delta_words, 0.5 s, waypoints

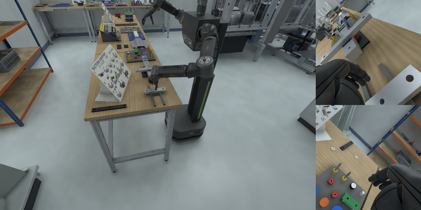R -87 386 1606, 0 100 0, -97 0 -24, 81, tips 13 -10 103, 18 89 104, 3 89 105, -11 90 102, -24 88 86. L -8 650 927, 0 100 0, 23 0 -97, 63, tips 12 -1 104, 17 -77 105, 4 -77 105, -10 -78 102, -23 -79 90. Base. Camera 1595, 1 67 74, 100 -2 0

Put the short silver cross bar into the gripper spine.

L right 3 down 37 away 1 ccw 1 close 1i500500500m500500500r500500500l500500500
